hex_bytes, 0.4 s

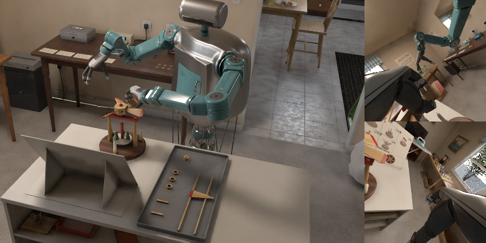R -381 927 1863, 0 100 0, -83 0 -56, 96, tips 15 -12 123, 21 106 124, 4 106 125. L -181 934 1655, -35 86 36, 63 50 -59, 28, tips 15 -23 125, 22 -67 126, 4 -65 126. Base. Camera 1157, 3 53 85, 100 -6 0

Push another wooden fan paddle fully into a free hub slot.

800800800800800800000800800800800800800800800800800800800800800800A2580084B8028027C38038007C6802800800800
